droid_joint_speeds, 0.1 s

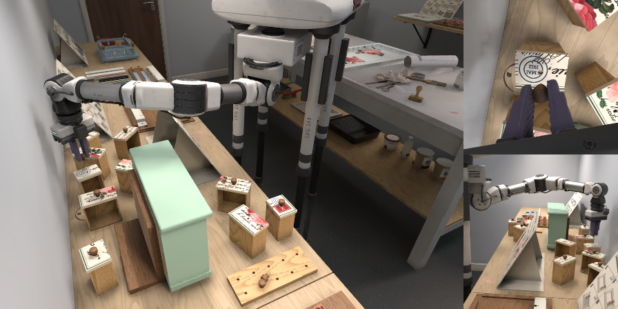R joints 4 105 96 74 74 89 18, 702 -402 168, 1 0 -100, -100 9 -1, 16. Torso joints 669. Base. Camera 1205 406 718, -73 -40 -55, -48 88 0

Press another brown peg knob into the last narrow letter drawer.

[-0.03, -0.07, 0.05, 0.06, 0.05, -0.08, -0.02, 1.00, 0.000, 0.000, 0.000, 0.00]
